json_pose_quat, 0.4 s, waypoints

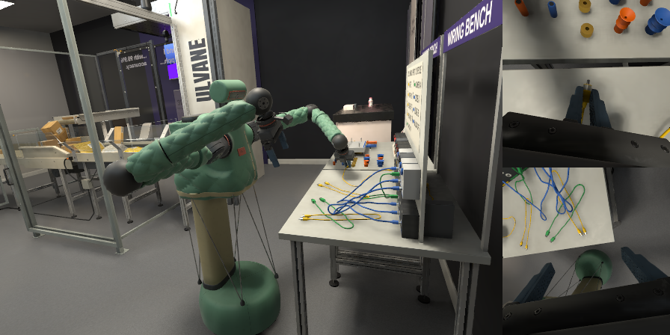R 522 -452 1163, 17 34 -93, 1 -94 -34, 110. L 656 402 898, 15 56 -82, 97 -25 0, 12. Base. Camera 859 -1398 1374, -42 87 -24, 91 41 -10
{"right": {"position": [0.522, -0.452, 1.163], "rotation": [0.174, -0.981, 0.011, -0.084], "gripper": 0.110}, "left": {"position": [0.656, 0.402, 0.898], "rotation": [0.185, -0.755, -0.582, -0.239], "gripper": 0.012}, "base": [0.000, 0.000, 0.000]}

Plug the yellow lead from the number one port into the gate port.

{"left": {"position": [0.713, 0.358, 0.992], "rotation": [0.120, -0.874, -0.380, -0.279], "gripper": 0.000}}
